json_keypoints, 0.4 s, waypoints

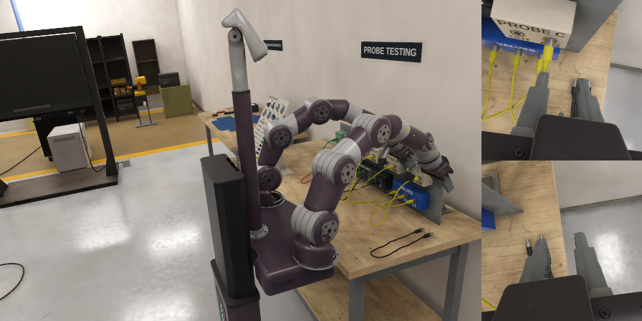R 642 -61 263, 55 1 -84, 1 -100 0, 28. L 640 112 276, 58 1 -82, 2 -100 0, 28. Base. Camera -334 -962 867, 24 90 -35, 95 -29 -10
{"right": {"points": [575.8, -61.9, 363.4, 641.3, -37.1, 263.0, 641.9, -85.4, 263.1]}, "left": {"points": [570.9, 110.5, 374.2, 640.4, 87.9, 276.0, 639.6, 136.0, 276.1]}, "base": [0.0, 0.0, 0.000]}

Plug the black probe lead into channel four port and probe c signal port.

{"right": {"points": [562.1, -35.0, 256.4, 625.9, -6.4, 155.8, 629.4, -54.5, 156.0]}, "left": {"points": [564.1, 163.9, 355.3, 651.8, 147.7, 271.5, 647.3, 195.6, 271.3]}, "base": [0.0, -0.1, 0.000]}
